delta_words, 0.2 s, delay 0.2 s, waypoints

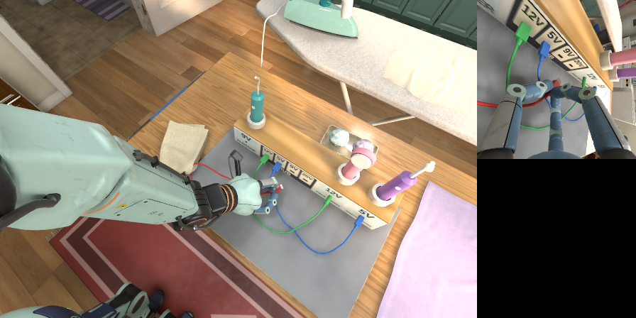R 71 581 207, 71 61 34, 65 -40 -65, 6, tips 0 -15 145, -1 -1 137, -15 7 146. Base. Camera 661, -3 89 45, 100 3 0

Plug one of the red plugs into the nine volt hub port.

R right 8 down 4 away 4 ccw 10 close 6t501515492i500500500m514484489 B500500500
